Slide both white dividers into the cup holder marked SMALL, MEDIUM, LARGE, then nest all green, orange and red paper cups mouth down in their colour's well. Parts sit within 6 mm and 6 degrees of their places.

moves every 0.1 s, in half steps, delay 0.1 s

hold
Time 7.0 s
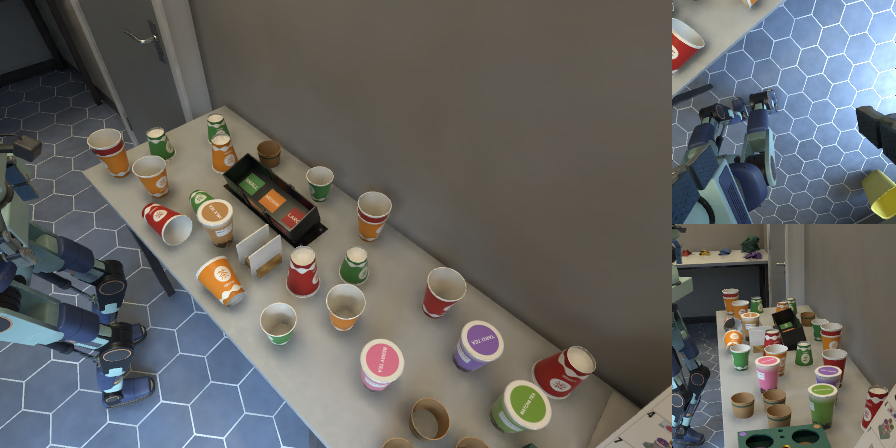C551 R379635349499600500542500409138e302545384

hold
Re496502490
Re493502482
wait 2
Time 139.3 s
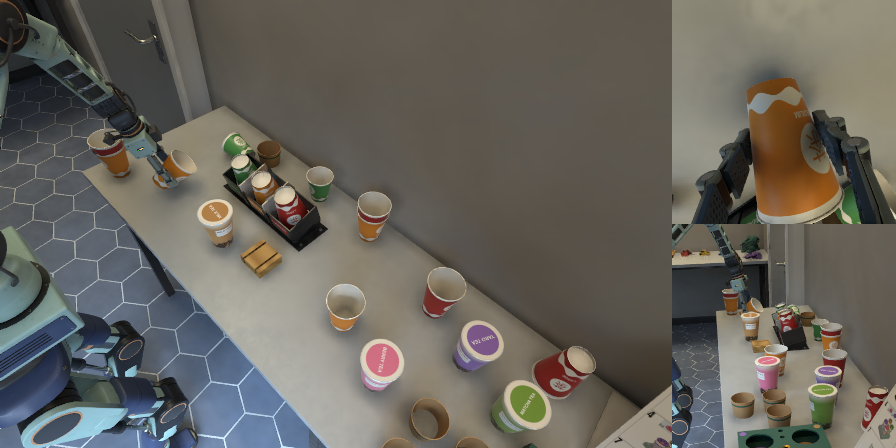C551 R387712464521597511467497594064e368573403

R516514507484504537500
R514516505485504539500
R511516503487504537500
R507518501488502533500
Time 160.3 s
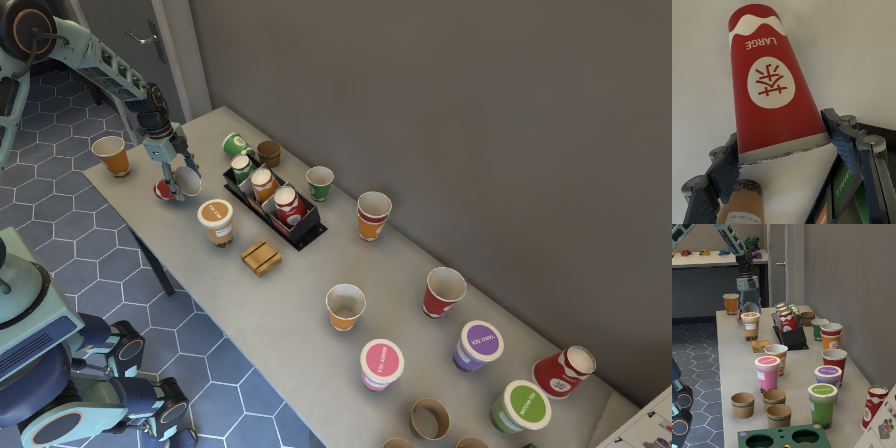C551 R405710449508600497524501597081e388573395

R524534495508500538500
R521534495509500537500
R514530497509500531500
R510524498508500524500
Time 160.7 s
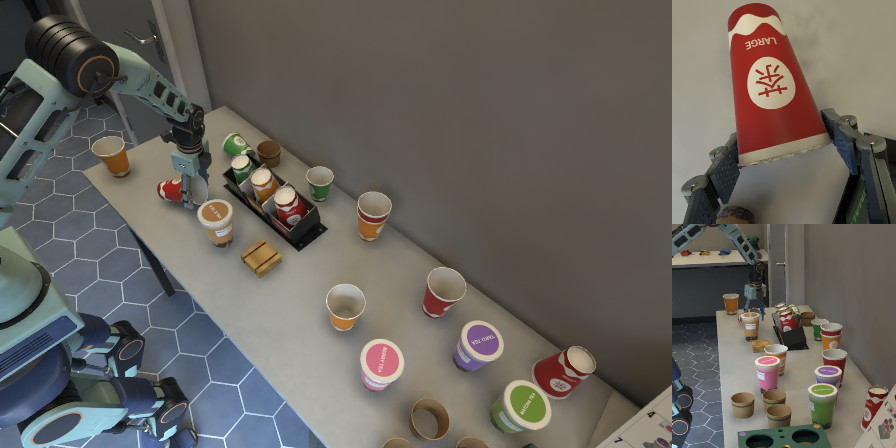C551 R409716448484599503524501597081e405580389

R504514498503500514500
R503504500502500504500
hold
hold
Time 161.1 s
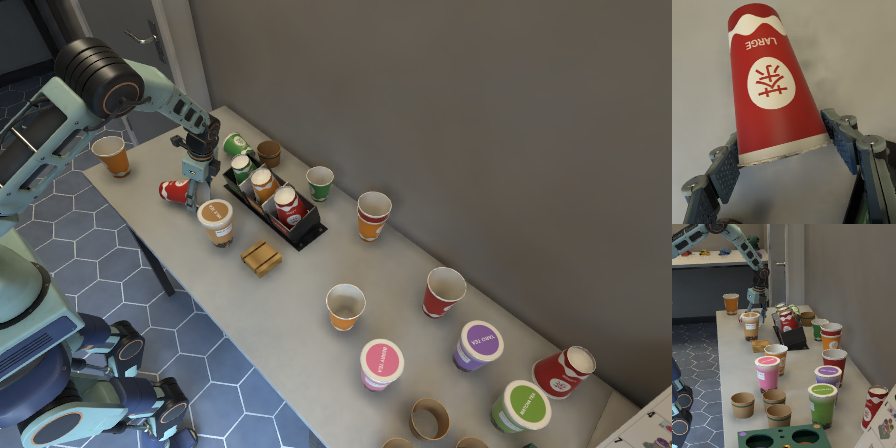C551 R410719448476597505524501597081e414586386

R503506500502500504500
R504512501503500506500
R507510501502500507500
R501506501500500506527
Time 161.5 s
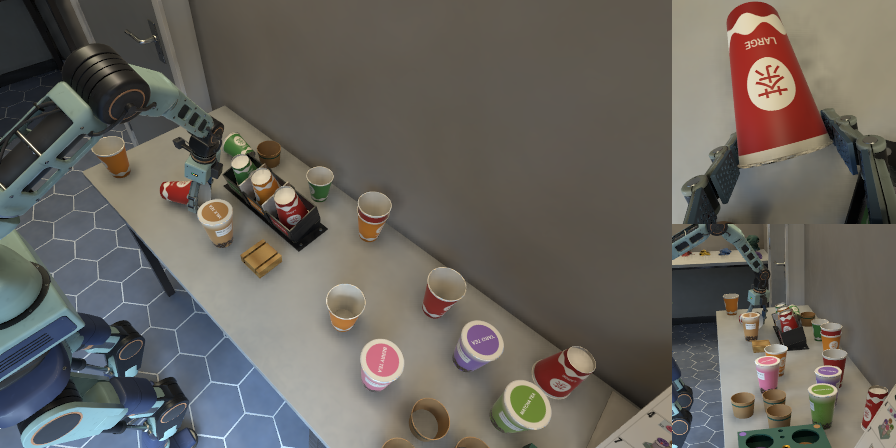C551 R410720448472596507524500597081e417589385

hold
hold
R493498502498500493500
R485498505497500483500
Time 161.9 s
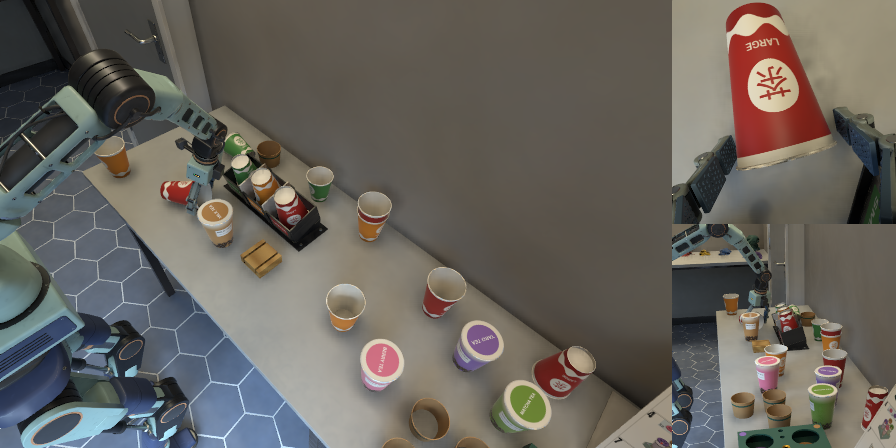C551 R410721448472596506524501597109e418590384

R472496506495500476500
R466494506492500470493
R463492509491500466500
R462492511491500466489
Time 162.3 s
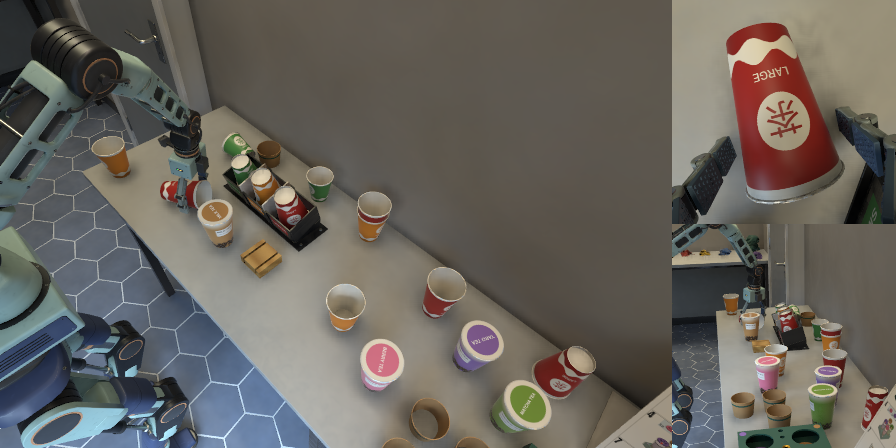C551 R404720449490600502524501597105e405583392

R462498508491500466500
R462502508492500465497
R462504508492500465500
R463504509492500465496
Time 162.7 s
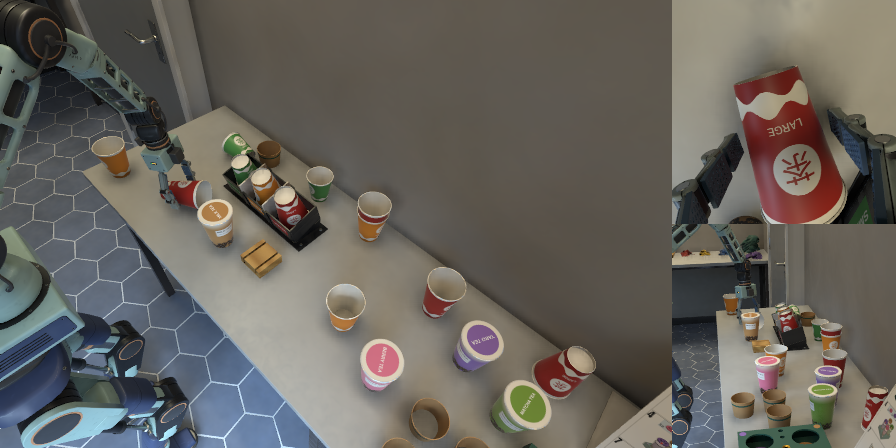C551 R396720451516599496524501597094e380578403

R463508509491500466500
R466510509491500466500
R473508508494500472500
R482504505495500479467
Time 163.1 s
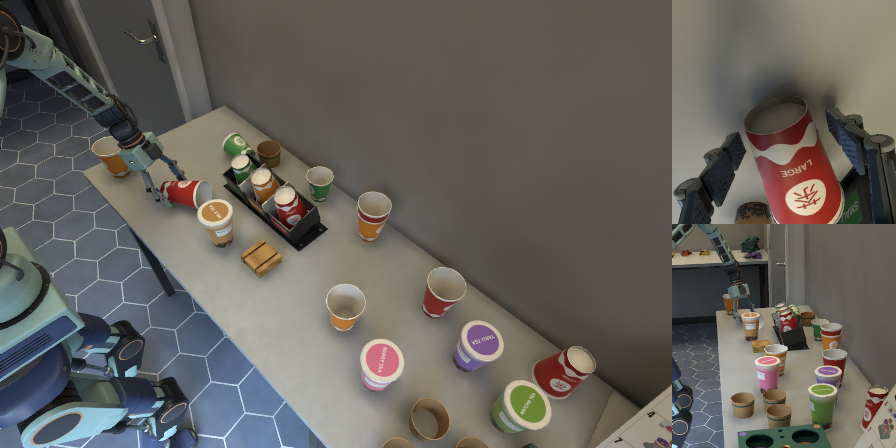C551 R388721454541590489525501597089e353585413

R490502502
R493502502
hold
R499502499500498500500
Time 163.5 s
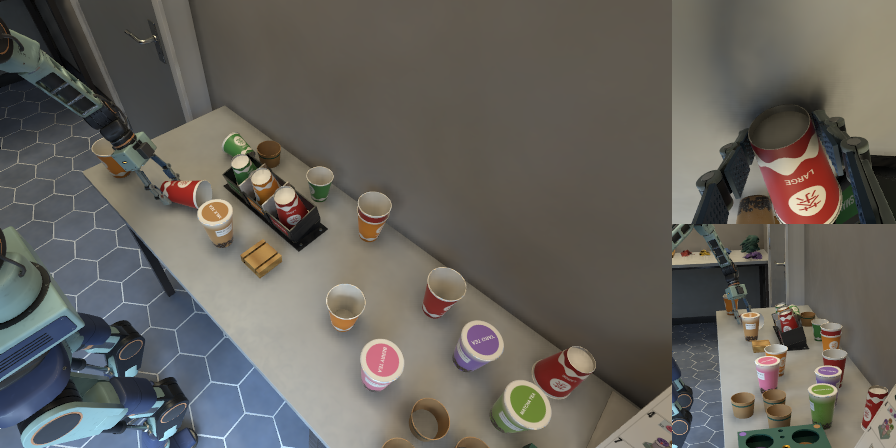C551 R387721454545588488525501597063e349586414

hold
hold
hold
hold
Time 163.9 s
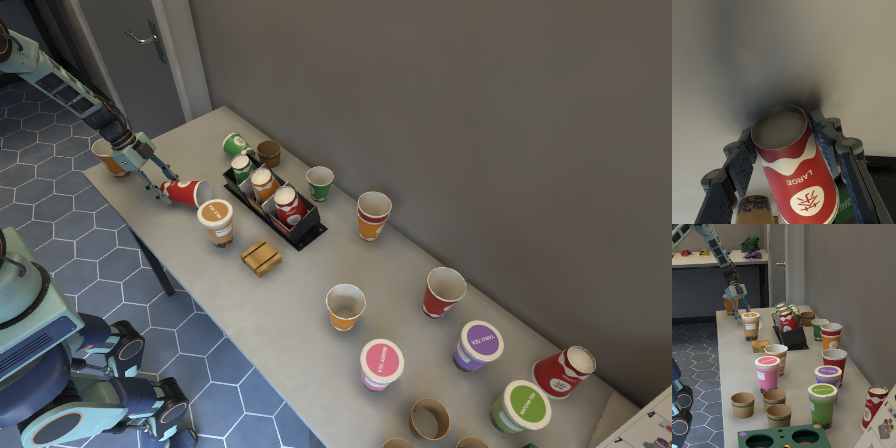C551 R387721454546588488524501597057e349586413

R501490501500500500497
R503474500501500501496
R507444498510502507509
R513420495520504514500
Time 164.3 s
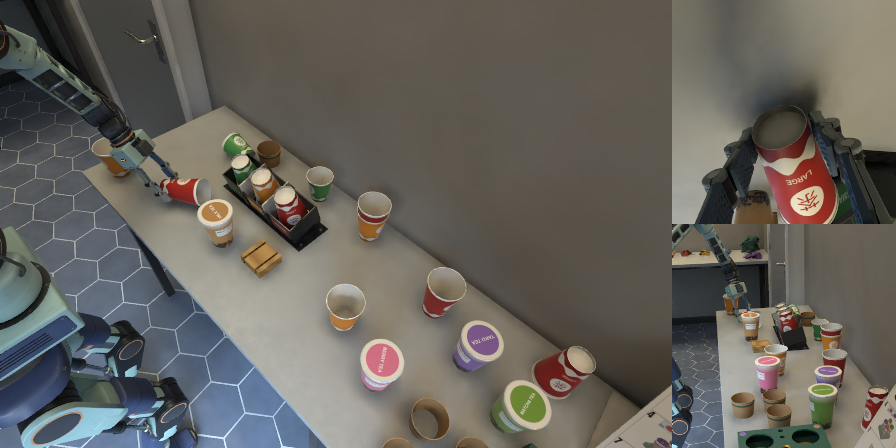C551 R387718454545589489524500597056e349584412

R525404488526506519500
R538402484527506521500
R550406479529506522500
R555414475527508523500
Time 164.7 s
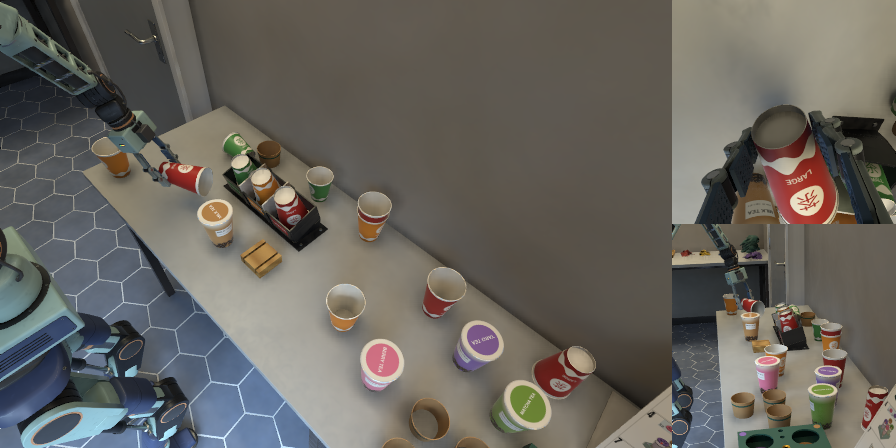C551 R395694450530595509530481594057e362560389

R562420473526508525500
R566424472526506525500e554458397
R564434470525506523500
R557446475522506521500
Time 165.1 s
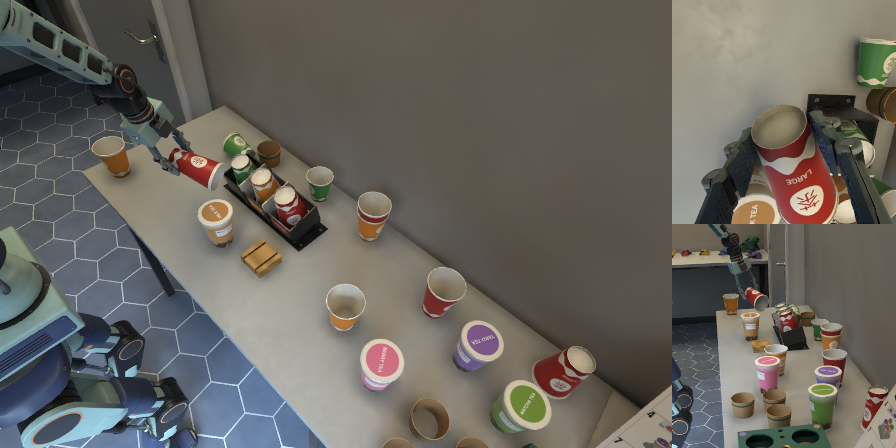C551 R408678444513595528539469587057e373550366

R559450476520506519500
R560452475519504521500
R567452470522504524500
R574450469525506526500
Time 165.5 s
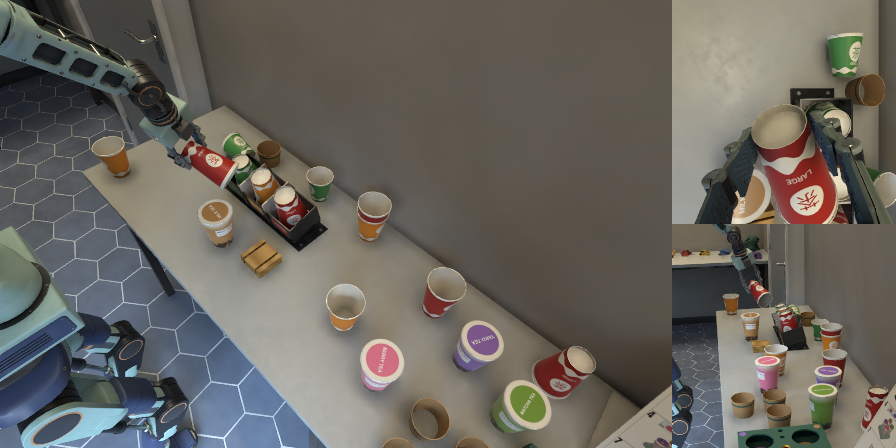C551 R419668439502592540547464581057e379549356

R578452467526506528500
R578454467526504528500
R580460466526504528500
R578466467525506529500
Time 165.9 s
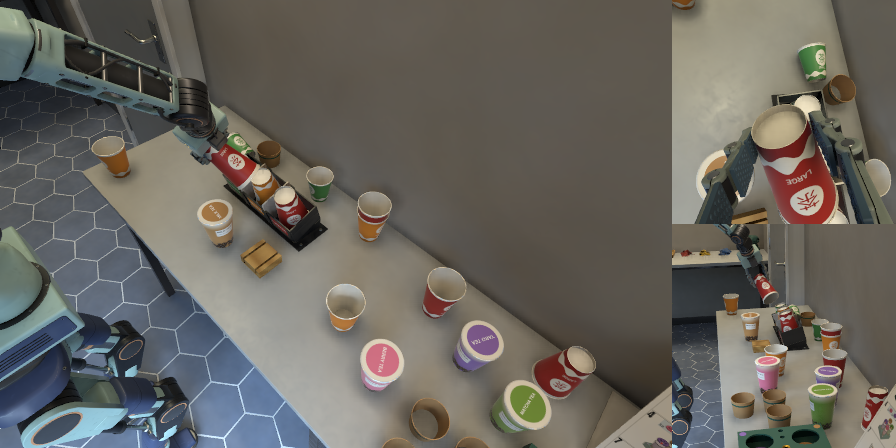C551 R438657431484579560559459569057e392552344

R578472467525506529500
R576478470525504529500
R573484470523502531500
R569492472523502531500
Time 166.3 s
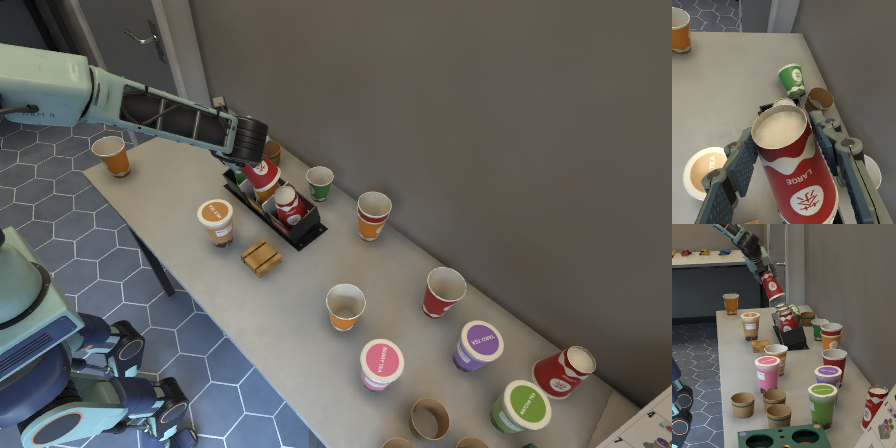C551 R454650424471561574570462560057e409561336

R564500473522502532500
R557510477522502532500
R551522485522502532500
R541534489522502529500e568590490
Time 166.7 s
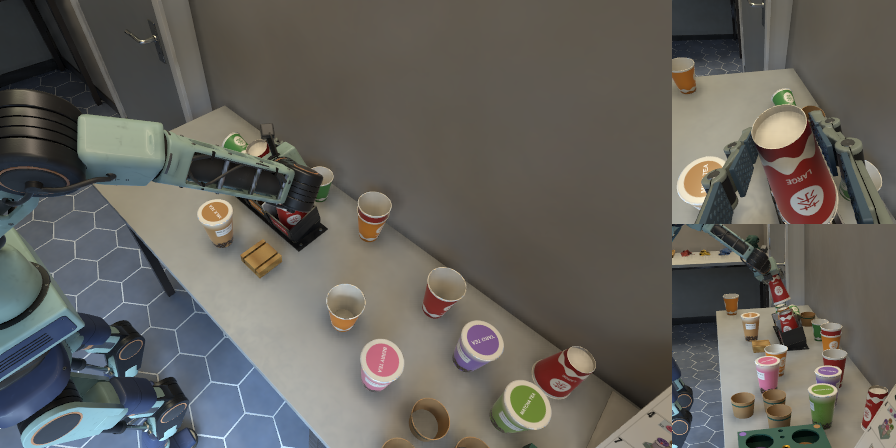C551 R467652419460540583579470553057e426579331

R527538498516500524500
R513536504510500515500
R504526504
R501512501501502501500
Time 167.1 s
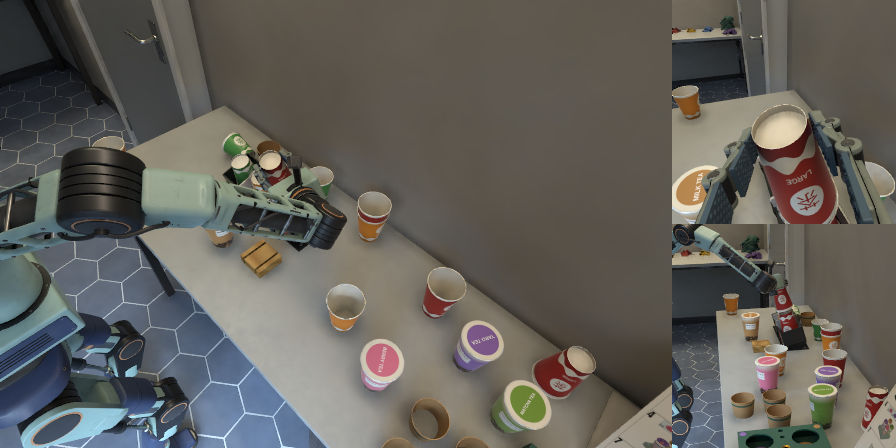C551 R471659419456526586583475550057e435592330

R500502500
hold
hold
R501514501
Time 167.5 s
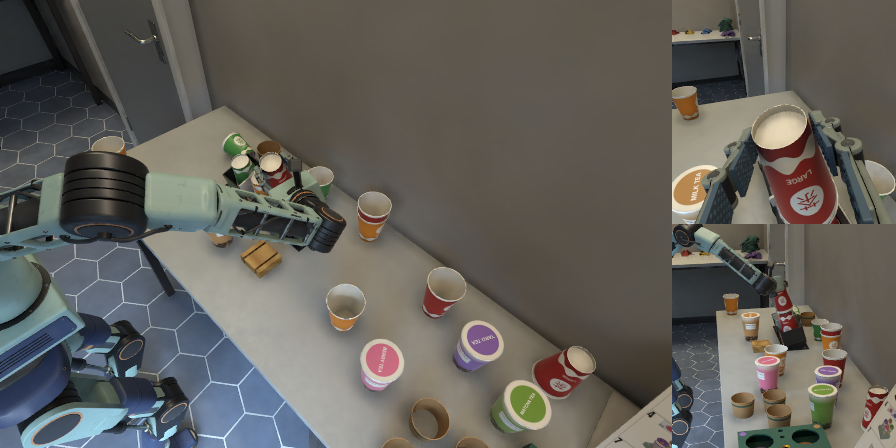C551 R471659419456526586583475550057e435592330

R504536507501502501500
R510562512
R515582517
R516590518500502500500
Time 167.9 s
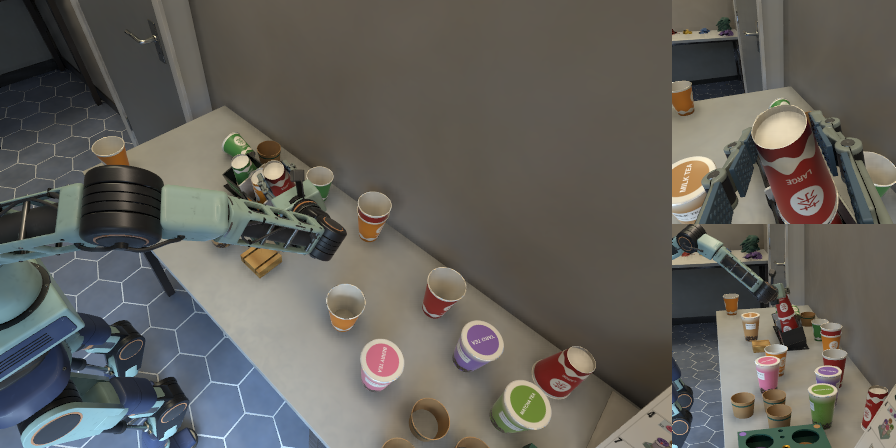C551 R473669421457525586584475549057e437597331

R515588517500502500505
R513576515
R510558512
R507536507
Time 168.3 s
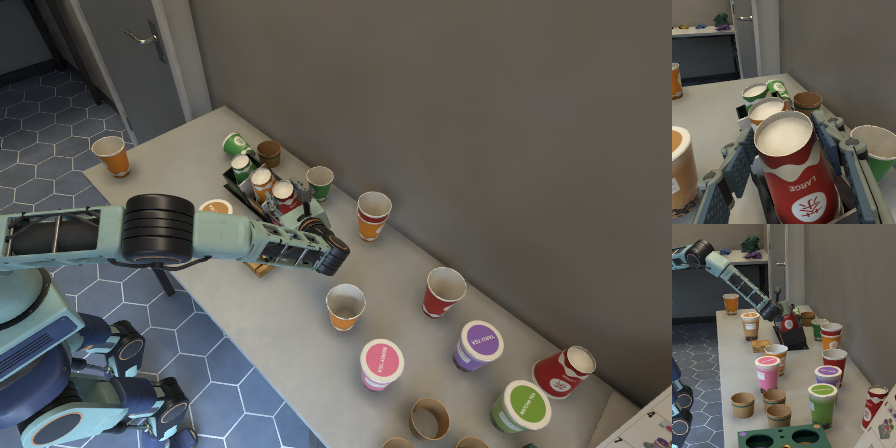C551 R476687424457525587584475549062e443613334

R504518501
R501508501
R500506503500502500514
R501506501
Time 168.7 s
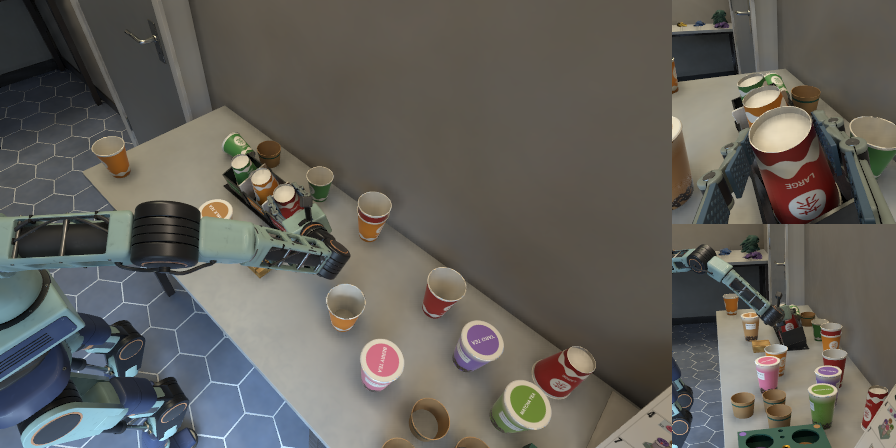C551 R477691425457525587584475548063e444618336

hold
hold
R500500500
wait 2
R501484490
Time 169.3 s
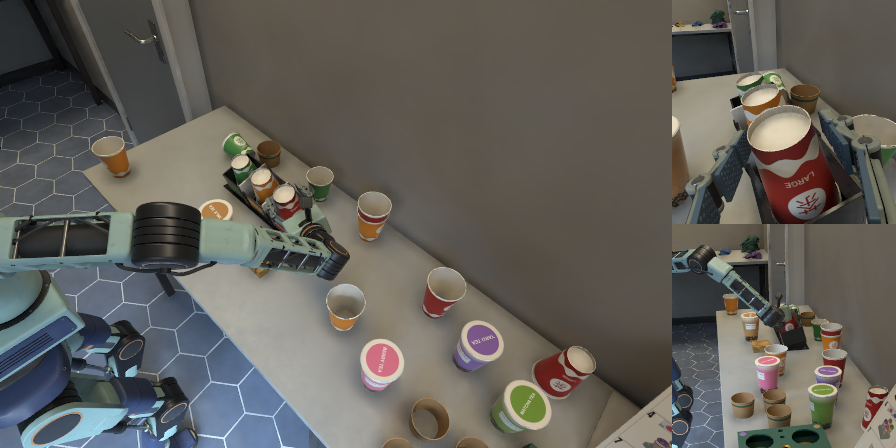C551 R477691425458525587584475548076e444618336

R502466480
R501448470
R492436470
R466446489
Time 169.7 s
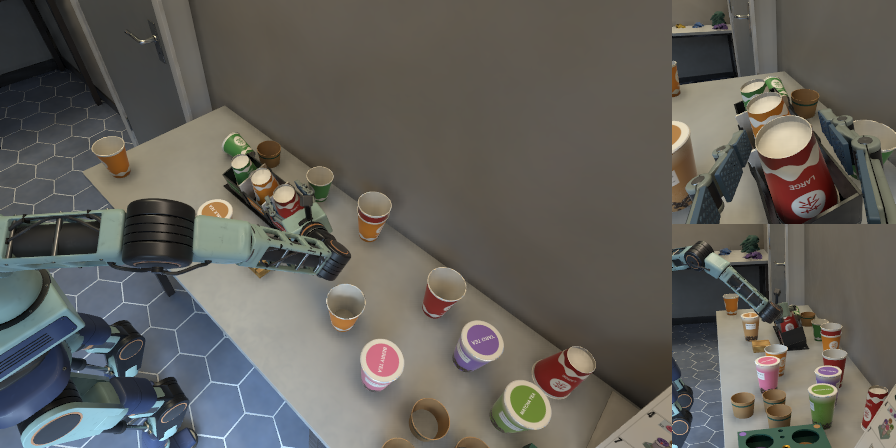C551 R477685421458525587584475548076e443613333

R437466517500498500505e479436496
R419484539e479442508
R411496550
R408504553499498499500
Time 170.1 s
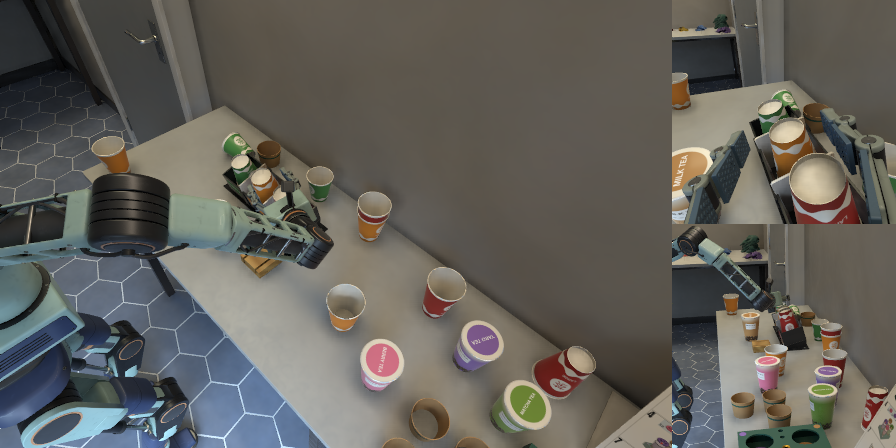C551 R462676425458525587584475548081e437597331

R406508555496494499503
R406512555491488497500
R405514556489482495504
R408516553486478495500
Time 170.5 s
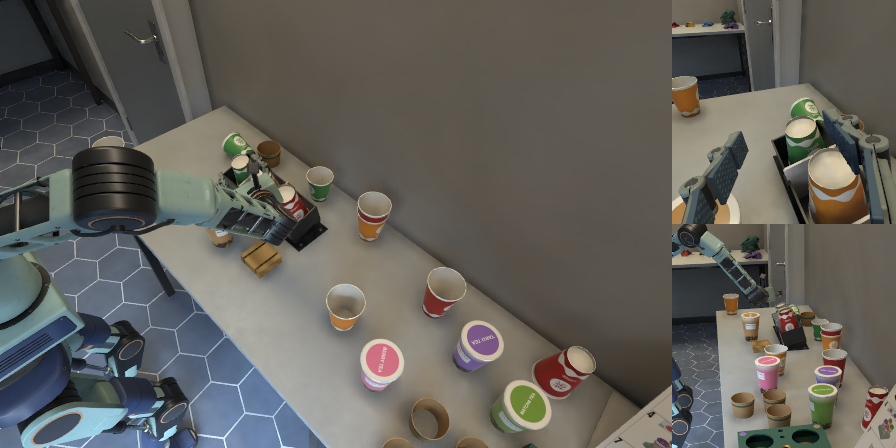C551 R442678437453530583581476554086e435591338

R408518553486476495500
R408520556486476495503e483488575
R408520556484474496505e481492581
R409522554486474498500e482502580
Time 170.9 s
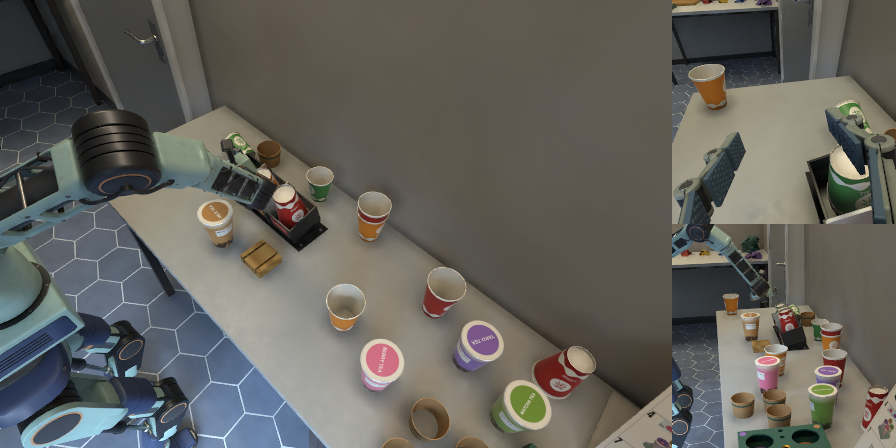C551 R422682450441540570569479570093e431588354

R408526553487472499500e483514581
R411528550489472500500e482522582
R408528550490470502504
R411532550490468504500
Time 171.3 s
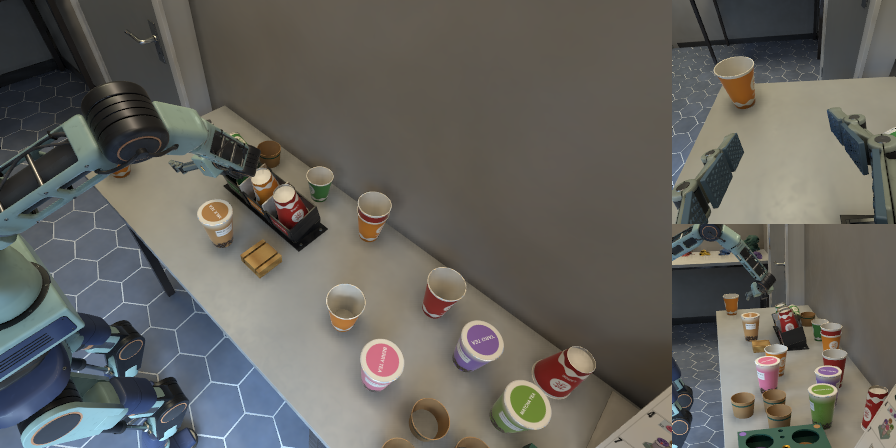C551 R402688461427546551551487585095e428593372

R412534549490468504500
R411538547490468507500
R413538542493468510500
R420544534495468514500
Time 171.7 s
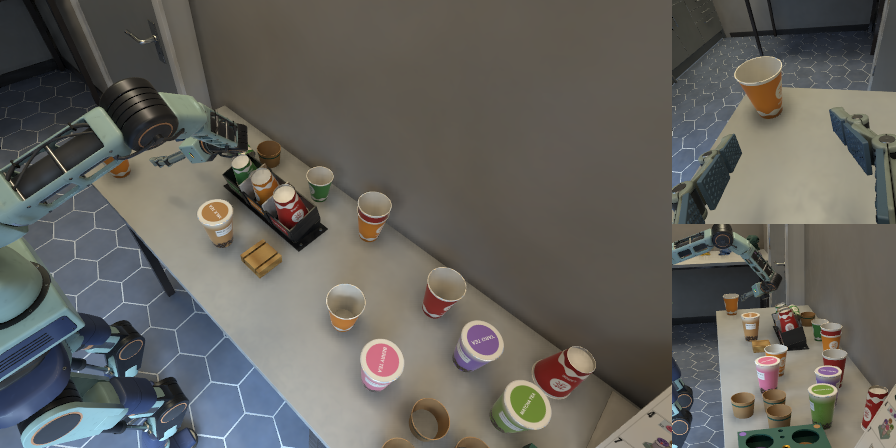C551 R385694471416545531532494595097e423603387

R428548526495470514500
R448538514497480509500
R466522506500490506500
R484508502
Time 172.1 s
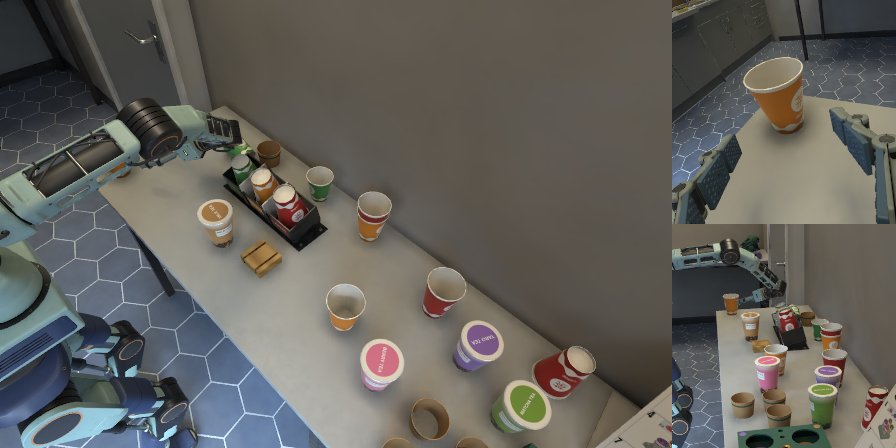C551 R370704477408538510511500599097e416623403

hold
hold
hold
R479510502
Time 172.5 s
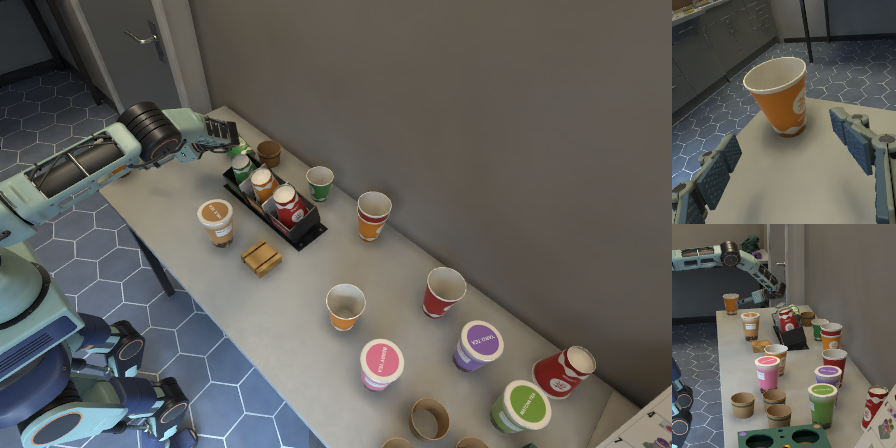C551 R368705477407537509510500600097e415625404

R452520504
R422530506e476504522
R405538509e469508526
R407538508e471512525
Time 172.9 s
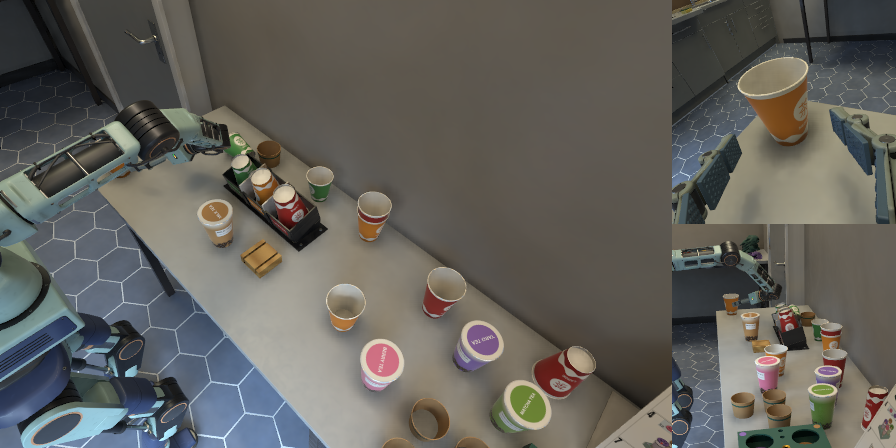C551 R355710478407537509509500600097e411626408

R422530506
R446520504
R472512503500500500467
R487506502500500500500
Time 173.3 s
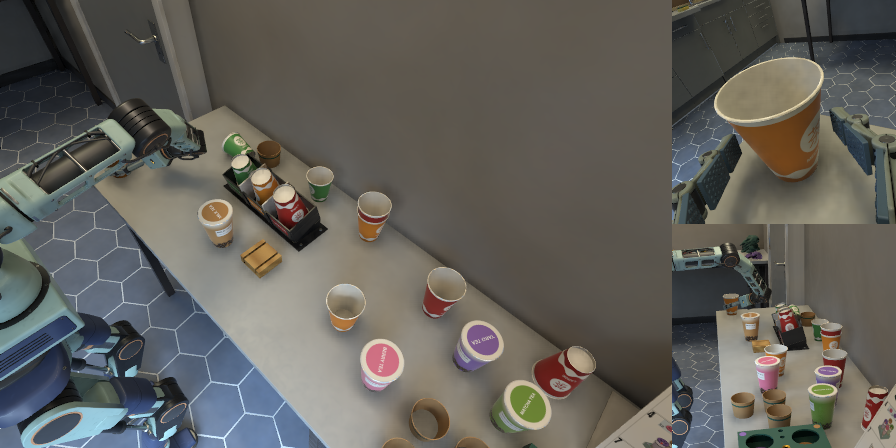C551 R341716479407537509509500600097e407628410

R496504502
R499500501
hold
hold
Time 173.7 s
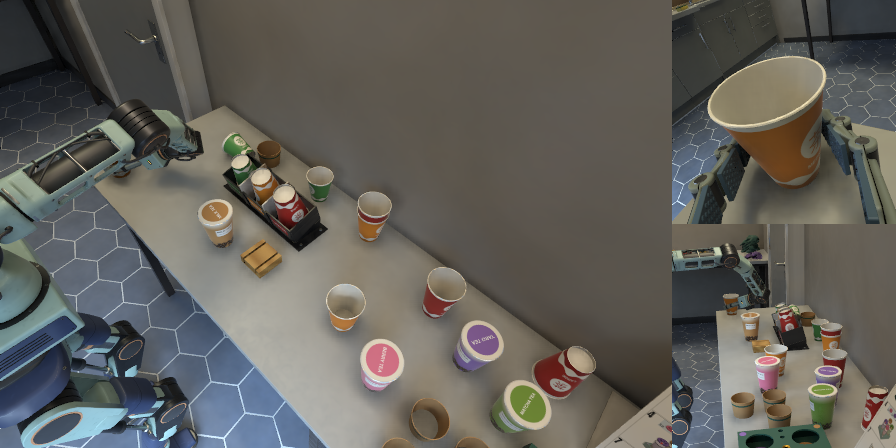C551 R339716480407537509509500600072e406629411

hold
hold
hold
hold
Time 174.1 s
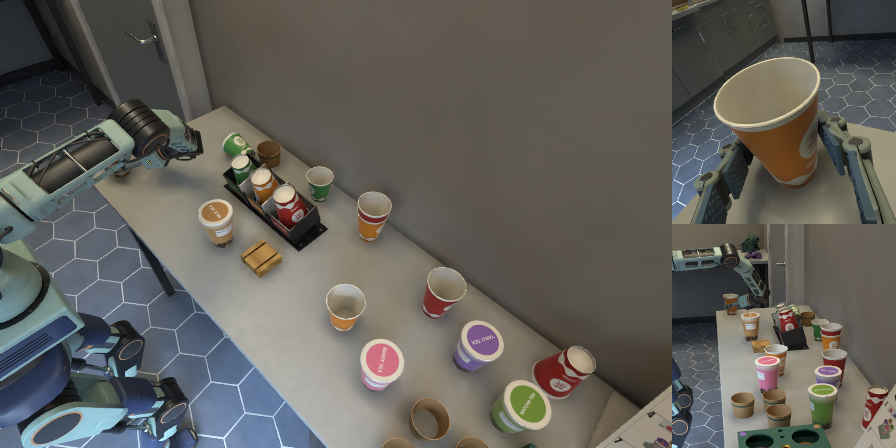C551 R339716480407537509509500600066e406629411

R500490500
R503478500499500499500
R510466498494502486500
R517460497489502473500
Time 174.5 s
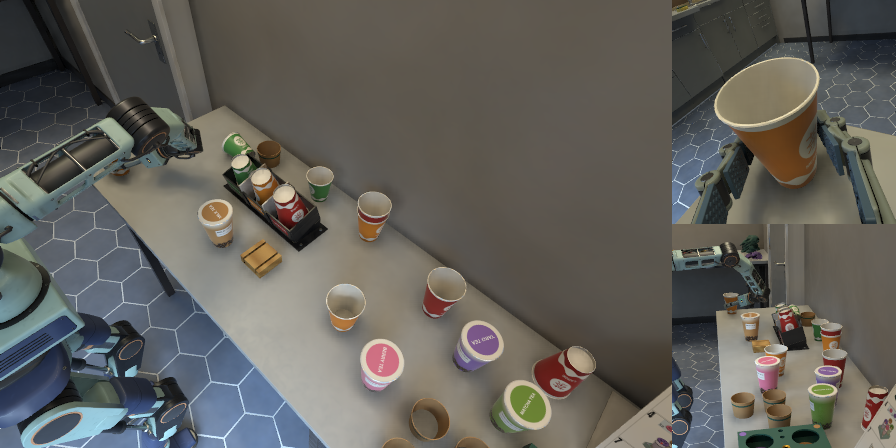C551 R340713480408538509510501600065e406623410

R527464495487502468500
R538474495487504468500
R547482495487504468500
R554488493488504466500
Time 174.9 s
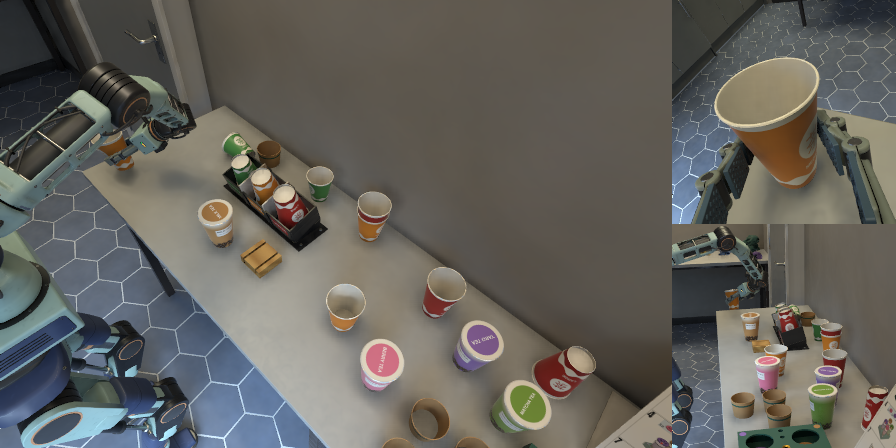C551 R347706479420560507514508599065e400604409

R556494493488504466500
R561498494488506466500
R562502493486506465500
R563506491489506465500
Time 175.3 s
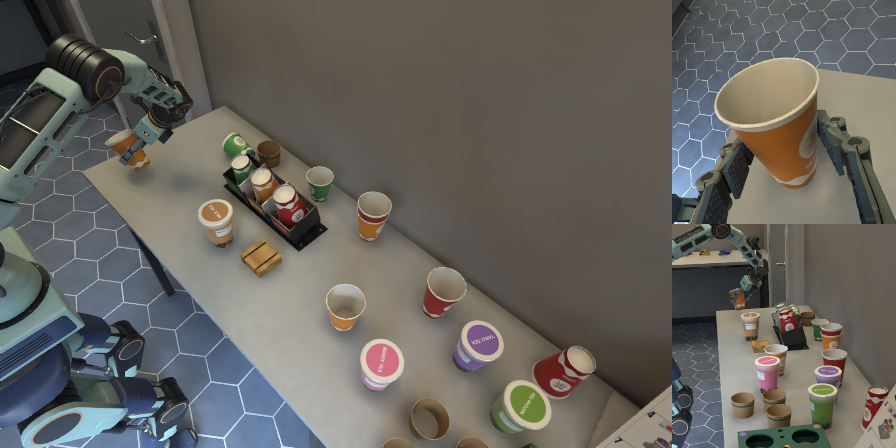C551 R360705477438578503521513597065e393593408

R563508491489506465500
R565510493489508465500
R564512494491508466500e454484508
R563514491491508466500
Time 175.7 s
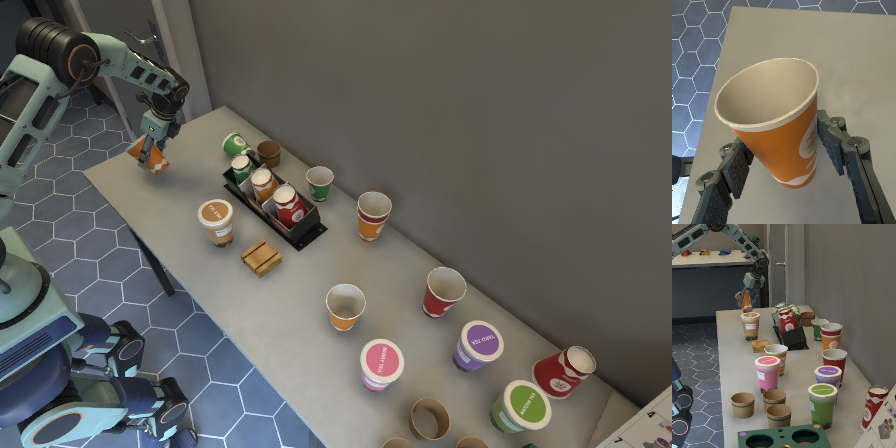C551 R372707475457590499529514595065e387589409

R562516493491508463500
R559518493493508463500
R555520492493508463500
R554522493493508463500
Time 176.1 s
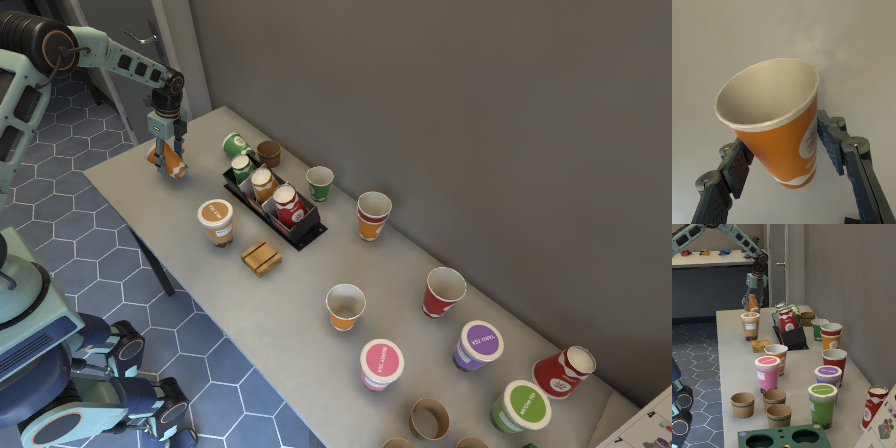C551 R387711473485599495539511591065e375587412

R547522495492508465500
R538522495494508466500
R525522497496508469500
R513524498498506476500
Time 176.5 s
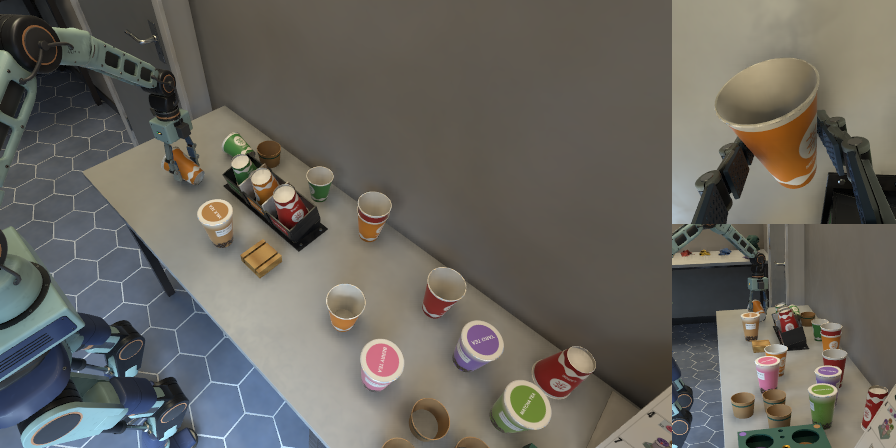C551 R397716471510599489547505588065e364591416

R506520500500502486500
R503516500500500494500
R501508499
hold
